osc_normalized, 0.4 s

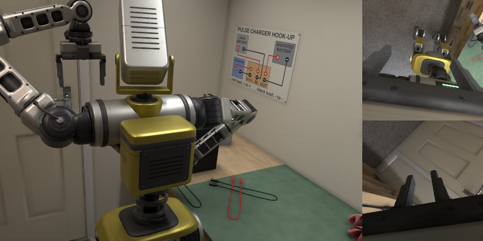R 338 -162 62, 61 49 -63, 3 77 63, 30. L 230 131 517, 0 0 -100, 0 -100 0, 110. Base. Camera -703 283 754, 82 -45 -35, -45 -89 7

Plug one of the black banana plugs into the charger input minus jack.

[0.106, -0.239, -0.029, -0.413, -0.112, -0.082, 0.45, 0.000, 0.000, 0.000, 0.000, 0.000, 0.000, -1.00, 0.000, 0.000, 0.000]
